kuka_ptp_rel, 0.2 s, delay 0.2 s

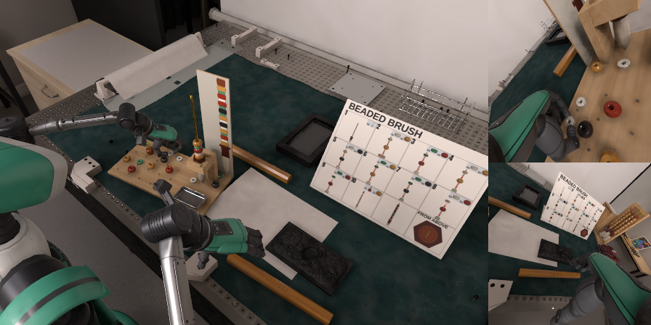R joints 97 92 -43 140 -95 102 -114, 382 -311 1033, 0 0 -100, 92 -38 0, 96, tips 15 -12 123, 21 106 124, 4 106 125, -13 107 122, -28 104 102. L joints 83 55 -71 97 68 -57 16, 618 199 814, 0 0 -100, -90 44 0, 7, tips 18 -30 106, 18 -62 108, 7 -44 67, -10 -40 59, -21 -40 53. Torso joints 154. Base. Camera 116 -598 1706, 52 47 -72, 66 -75 -1

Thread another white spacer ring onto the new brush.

R: PTP_REL {A1 0.00, A2 0.07, A3 0.00, A4 0.03, A5 0.03, A6 -0.05, A7 -0.01}
L: PTP_REL {A1 1.41, A2 0.23, A3 -1.02, A4 0.15, A5 0.74, A6 -0.09, A7 0.18}
L: GRIP(0.0)
